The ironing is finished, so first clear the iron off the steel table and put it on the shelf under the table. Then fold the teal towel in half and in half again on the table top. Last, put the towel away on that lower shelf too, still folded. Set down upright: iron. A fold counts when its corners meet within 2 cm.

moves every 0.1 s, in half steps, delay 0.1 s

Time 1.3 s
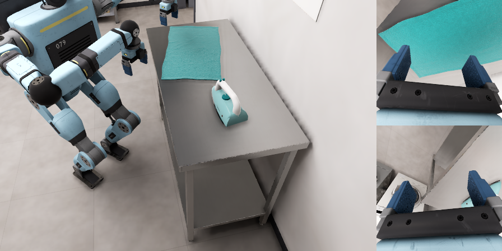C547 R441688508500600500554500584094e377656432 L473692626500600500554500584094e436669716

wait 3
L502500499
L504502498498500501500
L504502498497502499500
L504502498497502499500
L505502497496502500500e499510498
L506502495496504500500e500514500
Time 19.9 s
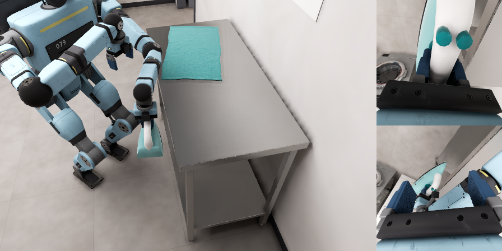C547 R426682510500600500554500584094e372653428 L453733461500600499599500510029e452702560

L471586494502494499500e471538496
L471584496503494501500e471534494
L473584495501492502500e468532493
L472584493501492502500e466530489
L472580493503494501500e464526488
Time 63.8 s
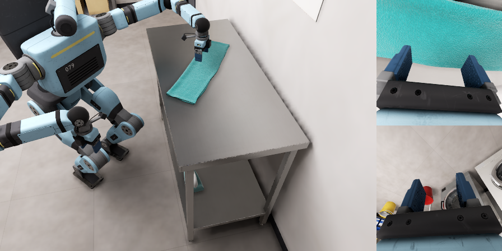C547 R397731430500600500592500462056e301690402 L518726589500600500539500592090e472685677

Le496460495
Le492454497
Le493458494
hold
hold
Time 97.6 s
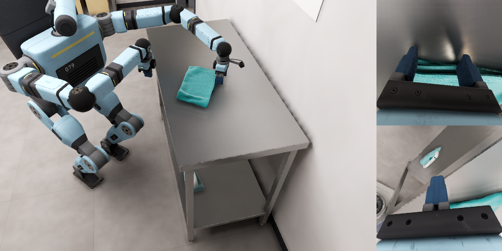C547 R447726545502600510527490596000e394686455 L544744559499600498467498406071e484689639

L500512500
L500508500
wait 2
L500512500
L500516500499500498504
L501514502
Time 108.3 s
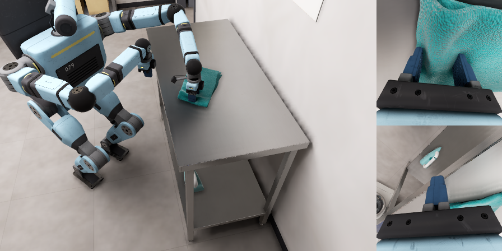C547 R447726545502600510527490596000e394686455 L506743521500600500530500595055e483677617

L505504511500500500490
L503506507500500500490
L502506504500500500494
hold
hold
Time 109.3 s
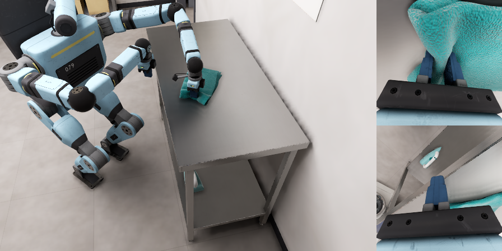C547 R447726545502600510527490596000e394686455 L507744526500600500530501595018e484678621

hold
hold
L503508501503500501491
L501508502503500501491
L501506502500498500492
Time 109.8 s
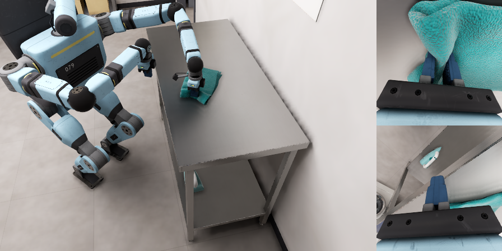C547 R447726545502600510527490596000e394686455 L507744526500600500530500595017e484678622

L501506502500498500492
L501508502500500500492
hold
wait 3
L503490505
L504472509
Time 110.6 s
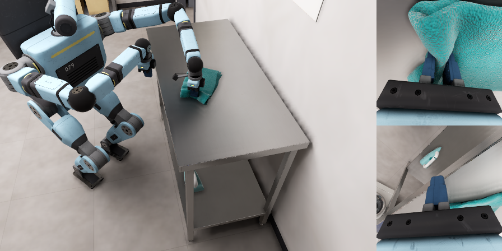C547 R447726545502600510527490596000e394686455 L507744527500600500530500595017e484678622

L505456515e496478515
L508444521e494470520
L509440529e495474527
L510442535e494476534
L512448541e493478537
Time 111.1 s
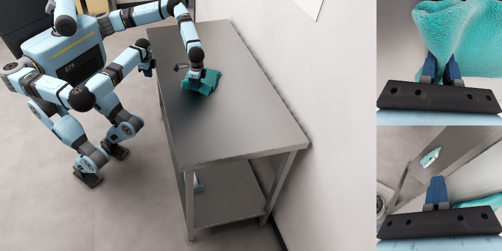C547 R447726545502600510527490596000e394686455 L509731532500600500530500595016e483672627

L514452544e494482538
L514454544e494486538
L513456542e492484535
L512462534
L507470525
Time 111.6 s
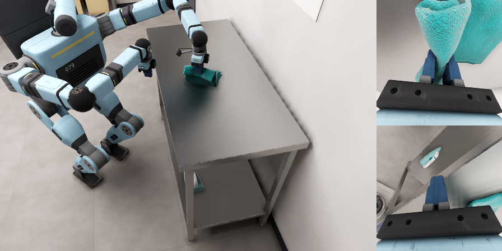C547 R447726545502600510527490596000e394686455 L513718543500600500530500595016e481667638

L505486515
L503496505
hold
hold
hold
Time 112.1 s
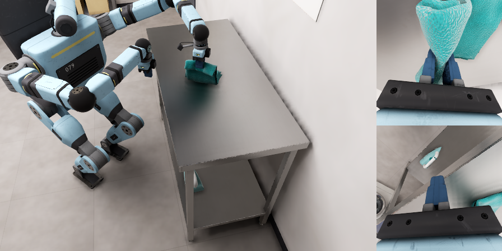C547 R447726545502600510527490596000e394686455 L514714547500600500530500595016e480666641

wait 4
L503484512
L508466527
L512452541
L514446549
L516440552e486480535
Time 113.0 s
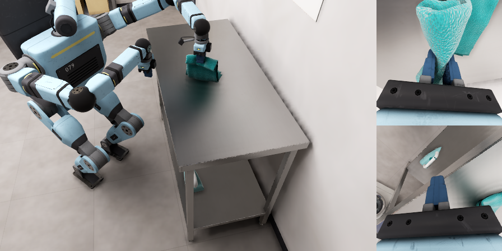C547 R447726545502600510527490596000e394686455 L516707552500600500530500595016e479665645

L517436554e485478534
L515434555e486482531
L516434557e486484531
L517436556e486484527
L517436554e485484525
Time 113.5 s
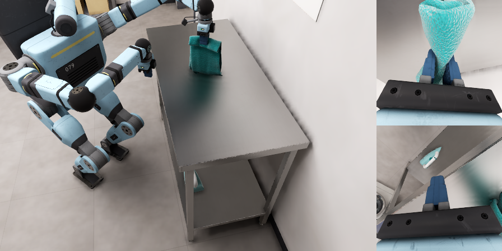C547 R447726545502600510527490596000e394686455 L520690568500600500530500595016e475660655

L515440550
L514446544
L513456536
L507468525
L504484514
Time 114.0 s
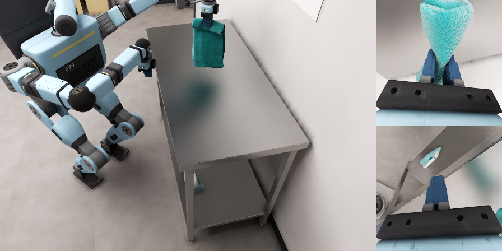C547 R447726545502600510527490596000e394686455 L524674581500600500530501595016e471657661

L502496504
L500500500
hold
hold
hold
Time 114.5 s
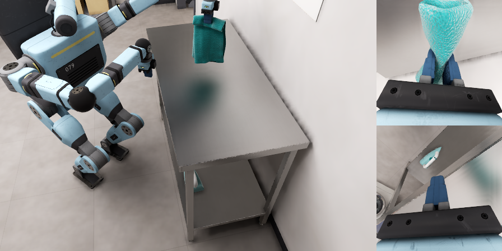C547 R447726545502600510527490596000e394686455 L525672583500600500530500595016e471656661

hold
hold
hold
hold
hold
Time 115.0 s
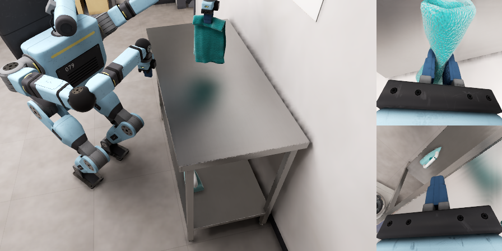C547 R447726545502600510527490596000e394686455 L525672582500600500530500595016e471656661

hold
hold
hold
hold
hold
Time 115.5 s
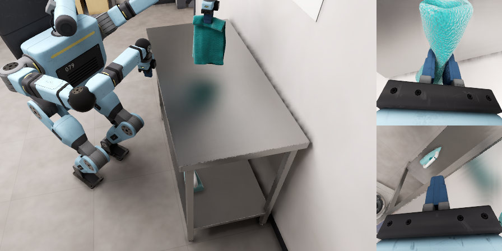C547 R447726545502600510527490596000e394686455 L525672582500600500530500595016e471656661

hold
hold
hold
hold
hold
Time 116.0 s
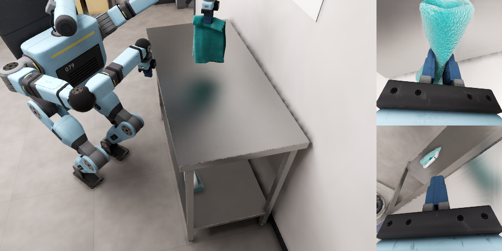C547 R447726545502600510527490596000e394686455 L525672582500600500530500595016e471656661

hold
hold
hold
hold
hold
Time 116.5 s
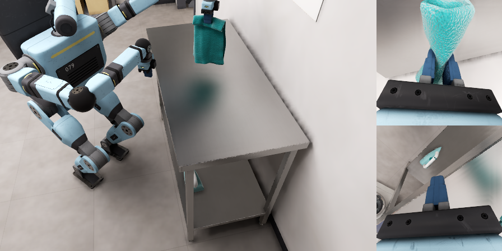C547 R447726545502600510527490596000e394686455 L525672582500600500530500595016e471656661

hold
hold
hold
hold
hold
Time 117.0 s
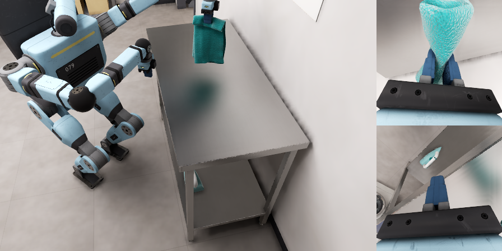C547 R447726545502600510527490596000e394686455 L525672582500600500530500595016e471656661

hold
hold
hold
hold
hold
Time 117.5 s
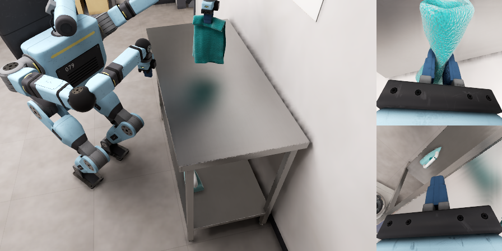C547 R447726545502600510527490596000e394686455 L525672582500600500530500595016e471656661

hold
hold
hold
hold
hold
